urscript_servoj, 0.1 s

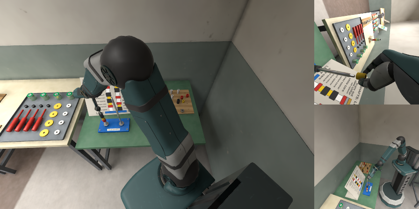R joints -14 23 116 -11 -54, 641 128 1072, 52 -37 -77, 58 81 0, 4, tips 15 34 124, 15 63 125, 7 44 67. Torso joints 700. Base. Head -36 52. Camera 1 129 1645, 50 -36 -78, -58 -81 0
servoj([-0.2471, 0.3976, 2.0172, -0.1863, -0.9470])
rq_move(244)
set_thumb([0.015, 0.034, 0.124])
set_index([0.015, 0.063, 0.125])
set_middle([0.007, 0.044, 0.067])
set_torso([0.700])
set_base([0.000, 0.000, 0.0000])
set_head([-0.6208, 0.9018])

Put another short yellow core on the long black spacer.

servoj([-0.2455, 0.4046, 2.0217, -0.1974, -0.9479])
rq_move(255)
set_thumb([0.016, 0.040, 0.123])
set_index([0.016, 0.057, 0.124])
set_middle([0.007, 0.044, 0.066])
set_base([0.000, 0.000, 0.0003])
